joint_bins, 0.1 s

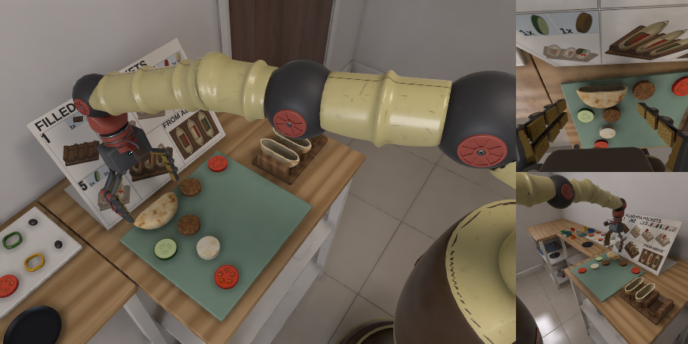R joints -31 69 21 22 5 83 16, 677 411 883, -27 -6 -96, 22 -97 0, 132. Torso joints 301. Camera 107 531 1635, 50 -38 -78, -60 -80 0

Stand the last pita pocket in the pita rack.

128 134 125 125 128 128 128 255 128
